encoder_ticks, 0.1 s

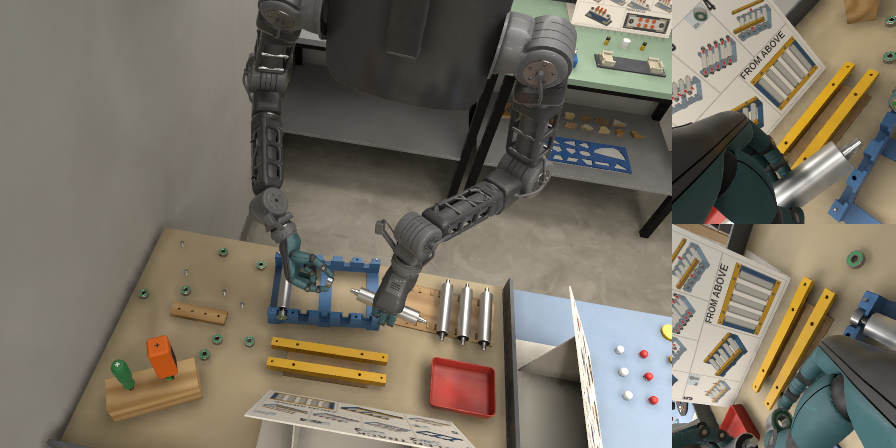R joints -27 21 -18 105 68 -34 61, 326 -55 167, 12 99 -7, 60 -13 -79, 11, tips 15 28 124, 15 64 126, 7 44 65, -10 42 58. L joints -11 14 -31 117 -1 -80 25, 339 93 168, -28 3 -96, -95 16 28, 26, tips 16 -27 124, 21 -68 125, 4 -68 125, -12 -68 121. Torso joints 660. Base. Camera 981 114 1211, -61 -15 -78, -30 95 6
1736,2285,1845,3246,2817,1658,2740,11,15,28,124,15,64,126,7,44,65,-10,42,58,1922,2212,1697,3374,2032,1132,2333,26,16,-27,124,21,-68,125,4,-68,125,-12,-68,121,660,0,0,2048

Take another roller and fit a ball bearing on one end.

1745,2256,1824,3232,2808,1668,2744,0,16,32,123,16,59,124,7,44,66,-10,42,58,1922,2212,1697,3375,2033,1132,2332,11,15,-48,117,20,-56,122,4,-60,123,-12,-66,121,660,0,0,2048
